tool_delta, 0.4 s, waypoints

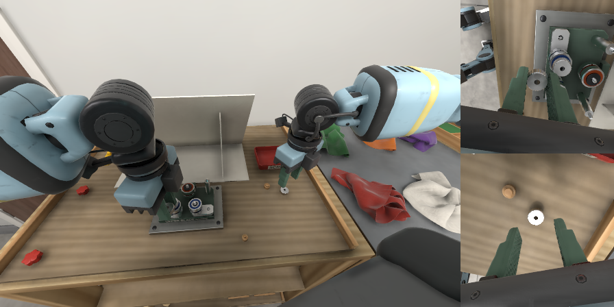R 162 352 295, 0 100 0, 82 0 57, 41. L -129 307 179, 1 100 -1, 9 0 100, 23. Base. Camera 1289, 0 66 75, 100 0 0

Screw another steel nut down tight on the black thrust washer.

R500500500 L494574485499501468478 B500500500
